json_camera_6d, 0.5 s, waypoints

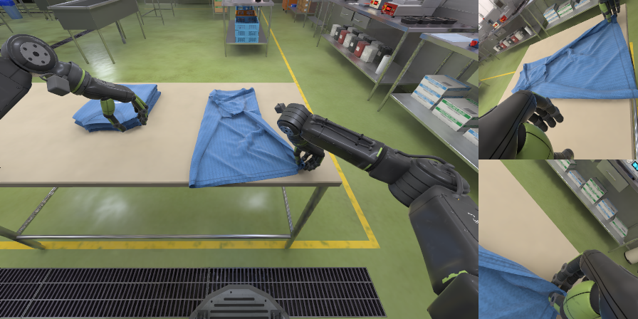R 214 10 636, -10 69 71, 95 -14 27, 0, tips 17 43 122, 23 58 126, 4 58 125, -13 51 121, -28 53 109. L -312 -104 529, 0 68 73, -77 46 -43, 41, tips 15 -19 124, 21 -75 125, 4 -75 125, -12 -75 122, -28 -78 109. Base. Head 0 47. Camera 1301, 0 -68 -73
{"right": {"position": [0.214, 0.010, 0.636], "rotation": [-0.285, -0.705, 0.649, 0.954, -0.141, 0.266], "gripper": 0.000, "thumb": [0.017, 0.043, 0.122], "index": [0.023, 0.058, 0.126], "middle": [0.004, 0.058, 0.125], "ring": [-0.013, 0.051, 0.121], "little": [-0.028, 0.053, 0.109]}, "left": {"position": [-0.312, -0.104, 0.529], "rotation": [0.634, 0.567, -0.526, -0.774, 0.462, -0.433], "gripper": 0.041, "thumb": [0.015, -0.019, 0.124], "index": [0.021, -0.075, 0.125], "middle": [0.004, -0.075, 0.125], "ring": [-0.012, -0.075, 0.122], "little": [-0.028, -0.078, 0.109]}, "base": [0.000, 0.000, 0.000], "head": [-0.001, 0.821]}

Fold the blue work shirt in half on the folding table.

{"right": {"position": [0.185, 0.041, 0.607], "rotation": [-0.183, -0.722, 0.667, 0.972, -0.033, 0.232], "gripper": 0.000, "thumb": [0.019, 0.068, 0.109], "index": [0.019, 0.040, 0.118], "middle": [0.004, 0.049, 0.121], "ring": [-0.013, 0.051, 0.121], "little": [-0.028, 0.053, 0.109]}, "left": {"position": [-0.312, -0.104, 0.529], "rotation": [0.633, 0.568, -0.526, -0.774, 0.462, -0.434], "gripper": 0.041, "thumb": [0.015, -0.019, 0.124], "index": [0.021, -0.075, 0.125], "middle": [0.004, -0.075, 0.125], "ring": [-0.012, -0.075, 0.122], "little": [-0.027, -0.077, 0.109]}, "base": [0.000, 0.000, 0.000], "head": [-0.002, 0.821]}
